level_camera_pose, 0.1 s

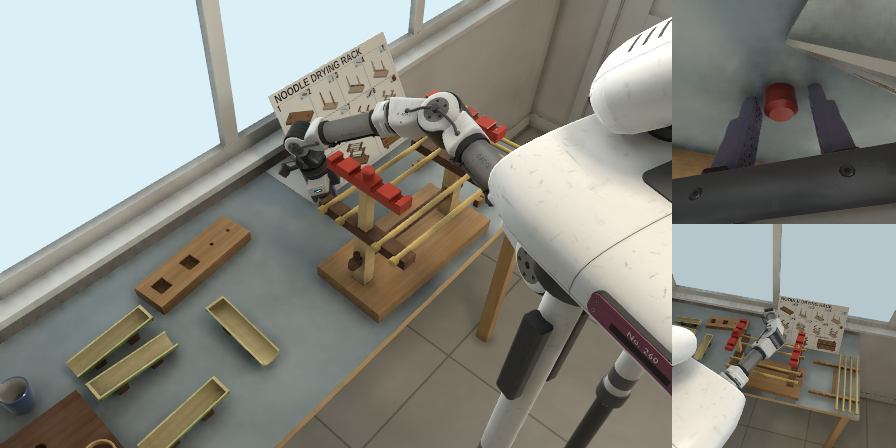R -4 1084 1107, 35 94 -2, 3 1 100, 40. Base. Camera 1100, 0 72 69, 100 0 0
R499771527535594498503501600040 B500500500

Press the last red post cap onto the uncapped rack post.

R499771527534594499503500600000
